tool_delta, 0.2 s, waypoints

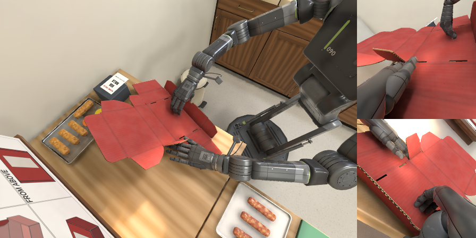R 16 655 414, -16 97 -19, -59 -25 -77, 58, tips 15 9 124, 20 83 125, 4 81 124, -12 85 121, -26 84 111. L 40 681 199, -38 91 18, 85 42 -32, 28, tips 56 -104 74, 18 -140 100, 4 -153 102, -18 -145 98, -40 -123 85. Base. Camera 1539, -1 88 48, 100 1 0

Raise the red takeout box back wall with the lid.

R503494514505501499504t499500500i502503500m501506503r500500500l499503499 L508496500500499505503t500500500i521493491m500500500r500500500l500500500 B500500500
